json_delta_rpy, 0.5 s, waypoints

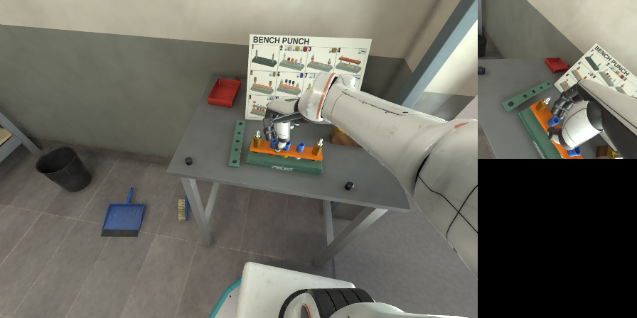R 512 151 90, 1 3 -100, 91 42 2, 29, tips 22 41 177, 33 92 178, 9 92 178, -14 58 91, -31 56 81. Base. Camera 15 171 597, 62 12 -78, 19 -98 0

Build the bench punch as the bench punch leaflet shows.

{"arm": {"position": {"x": -0.3, "y": -0.5, "z": 11.9}, "thumb": {"thumb_x": -0.3, "thumb_y": -0.7, "thumb_z": 0.1}, "index": {"index_x": 0.0, "index_y": 0.4, "index_z": 0.0}, "middle": {"middle_x": 0.0, "middle_y": 0.6, "middle_z": 0.0}, "ring": {"ring_x": 0.0, "ring_y": -1.1, "ring_z": 2.5}, "little": {"little_x": 1.0, "little_y": -1.0, "little_z": 3.5}}, "base": {"forward": 0.2, "left": -0.1, "turn_left": 0.1}}
